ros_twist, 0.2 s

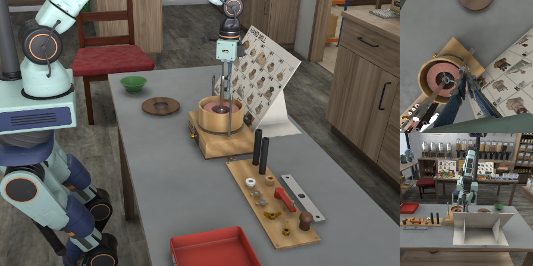R 579 -7 943, -2 -4 -100, 49 87 -5, 6. Base. Camera 146 -1240 1521, 24 84 -49, 97 -26 2

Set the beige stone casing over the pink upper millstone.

twist: {linear: {x: 0.001, y: 0.001, z: -0.009}, angular: {x: 0.00, y: 0.00, z: 0.00}}
gripper: {position: 0.001}
cmd_vel: {linear: {x: 0.000, y: 0.000}, angular: {z: 0.00}}
